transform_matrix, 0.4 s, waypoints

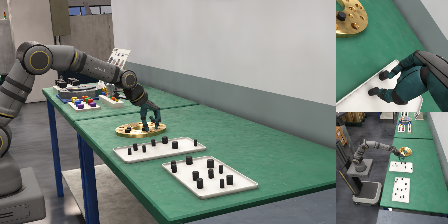R 589 109 72, 0 0 -100, 96 26 0, 14, tips 13 20 104, 13 58 105, 5 36 62. Base. Camera 71 -1336 441, 37 91 -20, 92 -38 -5
matrix: -0.265 0.964 0.001 0.589 0.964 0.265 -0.001 0.109 -0.001 0.001 -1.000 0.072; gripper: 0.014; thumb: 0.013 0.020 0.104; index: 0.013 0.058 0.105; middle: 0.005 0.036 0.062
base: 0.000 0.000 0.000

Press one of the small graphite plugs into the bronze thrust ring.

matrix: -0.255 0.967 0.001 0.590 0.967 0.255 -0.001 0.103 -0.001 0.000 -1.000 0.060; thumb: 0.013 0.019 0.104; middle: 0.005 0.036 0.061
